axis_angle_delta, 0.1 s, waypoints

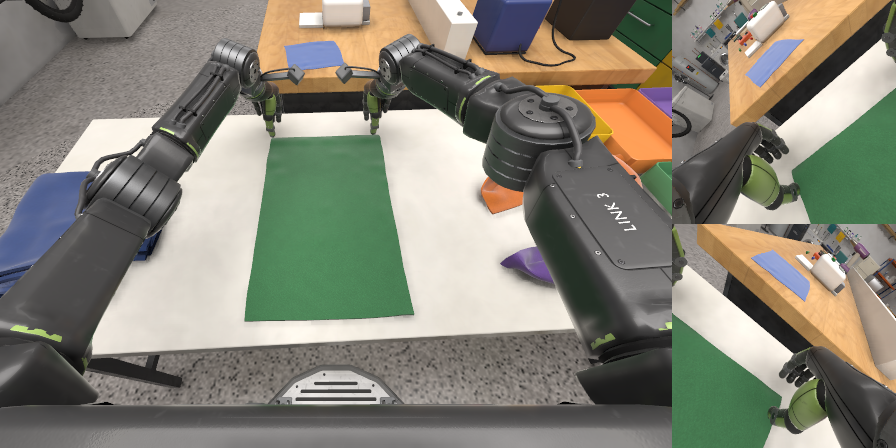R 728 -91 57, -3 0 -100, 99 12 -3, 43, tips 15 18 125, 21 76 126, 4 76 125, -13 76 122, -28 79 109. L 719 157 57, -2 0 -100, -100 4 2, 44, tips 14 -17 125, 21 -76 126, 4 -76 126, -13 -76 122, -27 -79 109. Base. Head 0 55. Camera 97 0 507, 57 0 -82, 0 -100 0

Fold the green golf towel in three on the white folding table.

right position: 0.2 -0.2 -2.2; rotation: -0.01 0.11 0.99 0.8; gripper: 4.3; thumb: 0.0 0.0 0.0; index: 0.0 0.0 0.0; middle: 0.0 0.1 0.0; ring: 0.0 0.0 0.0; little: 0.0 -0.1 0.0
left position: 0.2 -0.3 -2.2; rotation: 0.41 0.74 -0.53 0.6; gripper: 4.2; thumb: 0.0 0.0 0.0; index: 0.0 0.1 0.0; middle: 0.0 0.1 0.0; ring: 0.0 0.0 0.0; little: 0.1 0.1 0.0
base: 0.0 0.0 0.0
head: 0.0 -0.5
